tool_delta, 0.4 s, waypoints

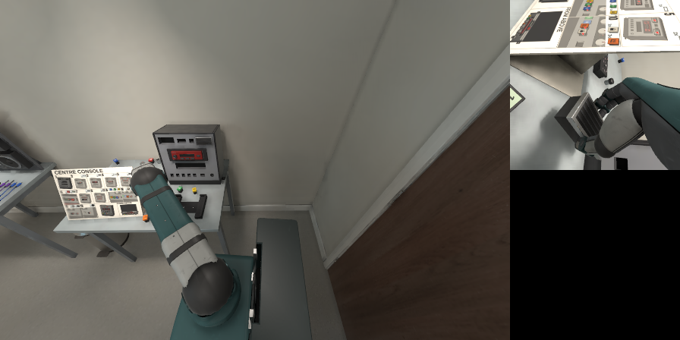R -594 811 665, 14 94 31, -91 0 42, 43, tips 16 18 124, 21 75 125, 4 77 125. Base. Head -86 45. Camera 902, 0 70 71, 100 0 0

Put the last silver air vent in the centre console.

R492495492501500501485t500520496i499488498m500492499 B500500500 E501500
